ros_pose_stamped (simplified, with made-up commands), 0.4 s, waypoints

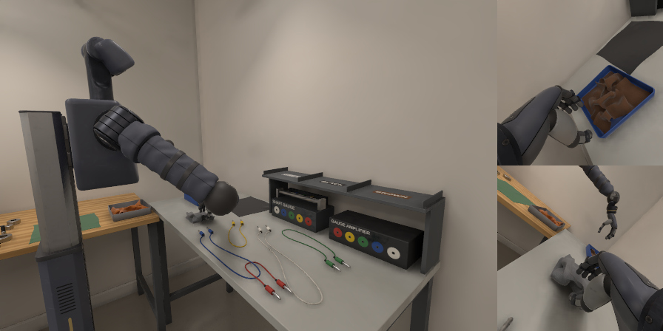R 416 30 43, -1 44 -90, -3 90 44, 40, tips 15 19 124, 21 75 126, 4 74 125, -13 75 122, -28 76 109. L 505 441 154, 0 0 -100, -99 16 0, 50, tips 15 -14 125, 21 -79 125, 4 -79 125, -12 -80 122, -28 -82 109. Base. Camera -33 -955 432, 58 80 -15, 81 -59 -2
right_pose: {position: {x: 0.4165, y: 0.0299, z: 0.0428}, orientation: {x: 0.016, y: -0.974, z: -0.226, w: 0.002}}
right_gripper: {position: 0.0400}
right_thumb: {thumb_x: 0.0150, thumb_y: 0.0195, thumb_z: 0.1243}
right_index: {index_x: 0.0208, index_y: 0.0745, index_z: 0.1256}
right_middle: {middle_x: 0.0040, middle_y: 0.0744, middle_z: 0.1250}
right_ring: {ring_x: -0.0126, ring_y: 0.0748, ring_z: 0.1216}
right_little: {little_x: -0.0279, little_y: 0.0763, little_z: 0.1090}
left_pose: {position: {x: 0.5052, y: 0.4411, z: 0.1539}, orientation: {x: -0.649, y: 0.761, z: -0.001, w: 0.000}}
left_gripper: {position: 0.0498}
left_thumb: {thumb_x: 0.0147, thumb_y: -0.0144, thumb_z: 0.1245}
left_index: {index_x: 0.0209, index_y: -0.0791, index_z: 0.1252}
left_middle: {middle_x: 0.0041, middle_y: -0.0794, middle_z: 0.1250}
left_ring: {ring_x: -0.0124, ring_y: -0.0796, ring_z: 0.1215}
left_little: {little_x: -0.0279, little_y: -0.0818, little_z: 0.1088}
base: {forward: 0.0000, left: 0.0000, turn_left: 0.000}

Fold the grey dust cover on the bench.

right_pose: {position: {x: 0.4205, y: 0.0387, z: 0.0887}, orientation: {x: 0.050, y: -0.995, z: -0.086, w: 0.004}}
right_gripper: {position: 0.0406}
right_thumb: {thumb_x: 0.0151, thumb_y: 0.0190, thumb_z: 0.1243}
right_index: {index_x: 0.0208, index_y: 0.0747, index_z: 0.1256}
right_middle: {middle_x: 0.0041, middle_y: 0.0746, middle_z: 0.1250}
right_ring: {ring_x: -0.0126, ring_y: 0.0750, ring_z: 0.1216}
right_little: {little_x: -0.0279, little_y: 0.0766, little_z: 0.1090}
left_pose: {position: {x: 0.5054, y: 0.4419, z: 0.1534}, orientation: {x: -0.649, y: 0.761, z: -0.001, w: 0.000}}
left_thumb: {thumb_x: 0.0148, thumb_y: -0.0142, thumb_z: 0.1245}
left_ring: {ring_x: -0.0124, ring_y: -0.0798, ring_z: 0.1215}
left_little: {little_x: -0.0278, little_y: -0.0820, little_z: 0.1088}
base: {forward: 0.0002, left: 0.0000, turn_left: 0.000}
